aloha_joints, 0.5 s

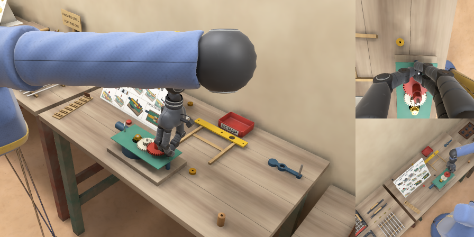R joints 108 57 -125 126 -70 -1 -32, 567 -351 106, -5 0 -100, -99 -12 5, 0, tips 0 -9 175, 15 6 177, -15 7 177. Torso joints 760. Base. Camera -59 -1086 889, 55 62 -56, 76 -65 4
[1.884, 1.001, -2.181, 2.196, -1.224, -0.019, -0.561, 0.00, 0.000, -0.009, 0.175, 0.015, 0.006, 0.177, -0.015, 0.007, 0.177, 0.760, 0.000, 0.000, 0.000]

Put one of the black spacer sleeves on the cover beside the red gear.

[1.885, 1.001, -2.181, 2.198, -1.224, -0.020, -0.561, 0.17, 0.000, -0.025, 0.176, 0.015, 0.025, 0.178, -0.015, 0.025, 0.178, 0.760, 0.000, 0.000, 0.000]
